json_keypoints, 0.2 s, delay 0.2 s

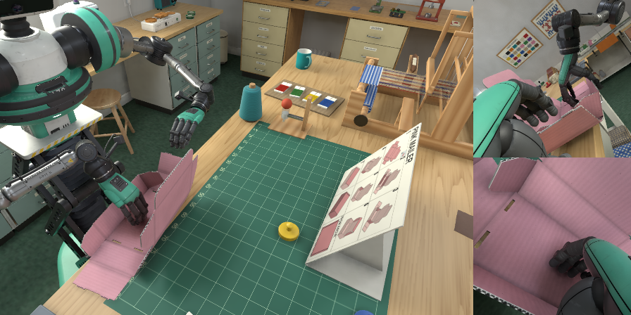R 377 -56 903, -13 -2 -99, 98 15 -13, 74, tips 15 3 124, 21 91 125, 4 91 125, -12 91 121, -27 91 108. L 360 196 980, 13 -60 -79, -15 77 -62, 50, tips 15 -14 124, 21 -79 125, 4 -79 125, -12 -80 122, -28 -82 109. Base. Camera 949 -414 1615, -39 66 -64, 85 53 3
{"right": {"points": [392.1, -53.6, 1021.9, 330.9, -63.4, 909.1, 422.5, -49.4, 896.8], "thumb": [15.0, 2.5, 124.4], "index": [20.8, 90.9, 125.4], "middle": [3.9, 91.2, 125.2], "ring": [-12.2, 91.0, 121.4], "little": [-27.1, 91.2, 108.5]}, "left": {"points": [344.8, 268.4, 1073.9, 354.8, 222.9, 957.9, 365.6, 168.9, 1001.1], "thumb": [15.2, -14.3, 124.5], "index": [21.5, -79.2, 125.1], "middle": [3.9, -79.3, 125.1], "ring": [-12.1, -80.2, 121.9], "little": [-27.6, -81.9, 109.0]}, "base": [0.0, 0.0, 0.000]}

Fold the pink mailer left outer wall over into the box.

{"right": {"points": [396.0, -54.4, 1008.9, 326.4, -65.5, 899.4, 424.7, -50.3, 881.9], "thumb": [14.9, 2.9, 124.6], "index": [21.0, 91.0, 125.4], "middle": [3.7, 106.0, 126.2], "ring": [-12.1, 91.2, 121.3], "little": [-27.7, 92.0, 108.4]}, "left": {"points": [345.1, 271.0, 1067.8, 355.3, 224.5, 952.3, 365.9, 171.1, 995.7], "thumb": [15.3, -14.3, 124.5], "middle": [3.9, -79.0, 125.0], "ring": [-12.1, -80.3, 121.9], "little": [-27.7, -81.5, 109.6]}}
